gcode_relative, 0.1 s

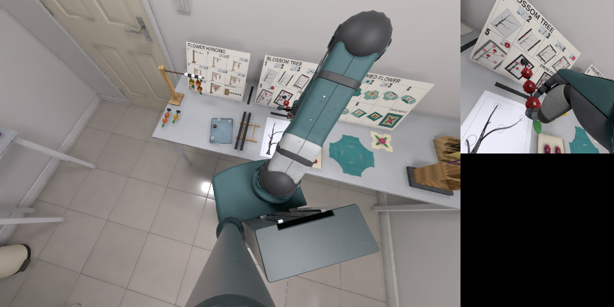R 439 -298 168, 7 0 -100, 72 -69 5, 16, tips 15 25 124, 15 68 125, 6 44 63. Base. Camera -6 160 915, 35 -8 -93, -22 -97 0

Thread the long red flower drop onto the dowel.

G91 G1 X5.5 Y25.6 Z-2.7 A0.0 B0.0 C3.2 S1.0
